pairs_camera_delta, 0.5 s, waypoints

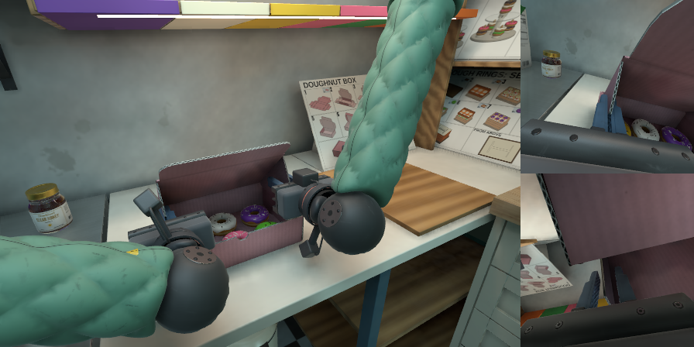R 41 15 562, -40 -25 88, -91 19 -37, 26. L -170 72 483, -44 -26 86, 89 -23 39, 2. Base. Camera 354, -4 -91 -40

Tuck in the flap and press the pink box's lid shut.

R: position x=+0 y=+0 z=+0 | L: position x=-5 y=-3 z=+9 rotation rx=-0.3 ry=-0.1 rz=-0.3 grip=-2 | base forward=-8 left=+1 turn_left=+0.0
